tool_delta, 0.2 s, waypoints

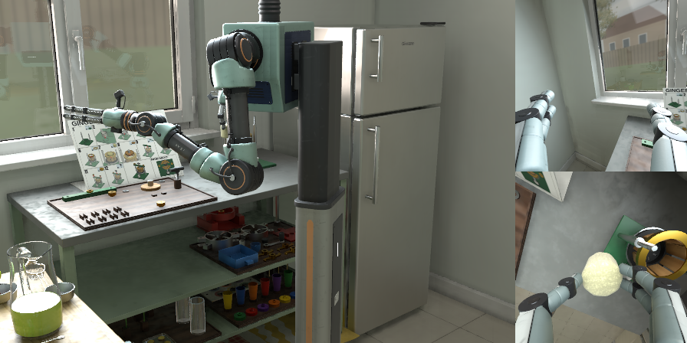R -135 442 2428, 3 100 -3, 37 2 93, 48, tips 0 -33 145, 12 32 146, -12 33 146. L -519 276 1741, -91 -9 41, 39 18 90, 126, tips 0 75 145, 12 -74 147, -12 -74 147. Base. Camera 650, 0 26 97, 100 1 0

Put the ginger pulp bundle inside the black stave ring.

R493608484498499509485t500516496i500488497m500488498 L500499500500500500500 B500500500
